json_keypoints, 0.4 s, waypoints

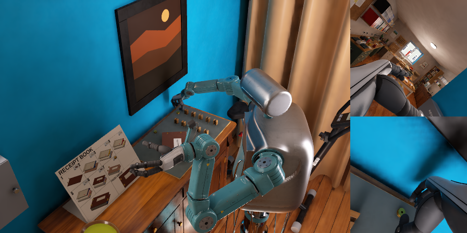R 493 -651 53, 0 1 -100, 76 -65 0, 20, tips 17 22 106, 17 70 107, 6 44 73. L 465 407 611, 99 -11 0, -11 -99 0, 96, tips 15 12 123, 21 -106 124, 4 -106 125. Base. Camera 229 1176 1339, 12 -80 -59, -99 -13 -3
{"right": {"points": [492.7, -652.1, 172.5, 477.8, -638.1, 52.6, 508.2, -664.3, 52.5], "thumb": [16.5, 21.6, 106.3], "index": [17.0, 70.0, 107.0], "middle": [6.3, 43.7, 73.1]}, "left": {"points": [345.7, 421.1, 611.0, 458.3, 349.8, 611.2, 471.6, 465.1, 610.9], "thumb": [15.1, 12.0, 123.1], "index": [21.2, -105.6, 124.2], "middle": [4.1, -106.2, 125.3]}, "base": [0.0, 0.0, 0.000]}

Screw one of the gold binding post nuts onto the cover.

{"right": {"points": [494.4, -662.1, 165.5, 479.1, -648.5, 45.5, 510.4, -675.9, 45.6], "thumb": [16.3, 20.3, 106.0], "index": [16.3, 72.2, 107.2], "middle": [6.3, 43.8, 74.1]}, "left": {"points": [345.7, 421.7, 611.2, 458.3, 350.4, 611.4, 471.6, 465.6, 611.2]}, "base": [0.0, -0.6, -0.001]}
